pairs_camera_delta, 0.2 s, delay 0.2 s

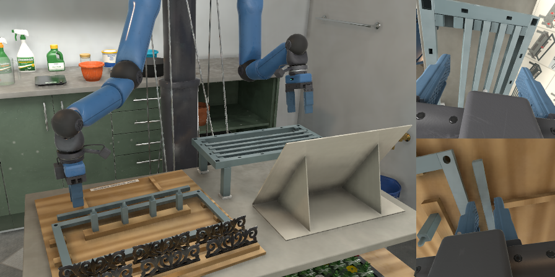R -361 168 1106, -1 93 37, -46 -34 82, 24. L 322 -102 1412, 8 99 13, 37 9 -92, 94. Base. Camera 1492, 2 -93 -37

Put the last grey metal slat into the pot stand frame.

R: position x=-5 y=+1 z=-4 rotation rx=-0.3 ry=-0.6 rz=+0.2 | L: position x=+1 y=+0 z=+1 | base forward=+0 left=+0 turn_left=+0.0
